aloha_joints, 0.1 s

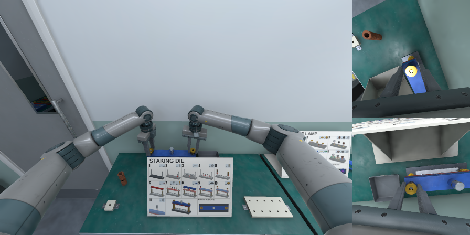R joints 78 25 -83 88 -101 91 -102, 652 -105 981, 0 0 -100, 25 97 0, 32. L joints 68 27 -67 89 69 -101 -51, 659 152 978, 0 0 -100, 96 -28 0, 50. Torso joints 808. Base. Camera 146 -1 1553, 84 -1 -55, -1 -100 0
[1.178, 0.475, -1.165, 1.548, 1.212, -1.765, -0.889, 0.39, 1.357, 0.433, -1.452, 1.544, -1.771, 1.594, -1.789, 0.25, 0.808, 0.000, 0.000, 0.000]

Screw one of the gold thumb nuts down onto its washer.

[1.178, 0.475, -1.165, 1.547, 1.212, -1.765, -0.890, 0.39, 1.351, 0.429, -1.441, 1.537, -1.776, 1.602, -1.630, 0.22, 0.808, 0.000, 0.000, 0.000]
